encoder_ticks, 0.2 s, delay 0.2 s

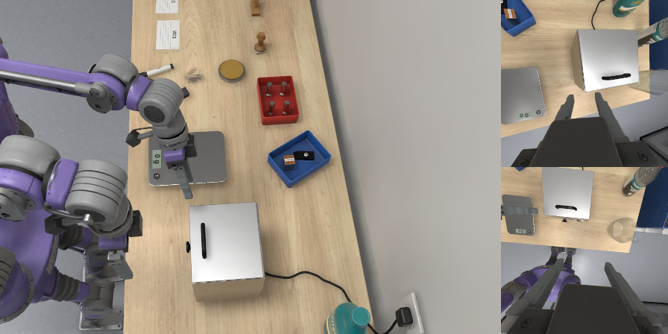R joints 14 2 39 2 82 -14, 329 -251 413, 0 0 -100, 0 -100 0, 80. L joints -23 4 73 9 69 20, 433 -59 262, 14 -28 -95, -3 -96 28, 40. Torso joints 280. Camera 483 -554 1272, 8 46 -88, 100 -9 4
2204,2068,2497,2070,2982,1891,80,1786,2098,2876,2156,2829,2270,40,280

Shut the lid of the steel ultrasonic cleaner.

2204,2068,2498,2070,2982,1891,80,1780,2042,2786,2154,2827,2276,40,280
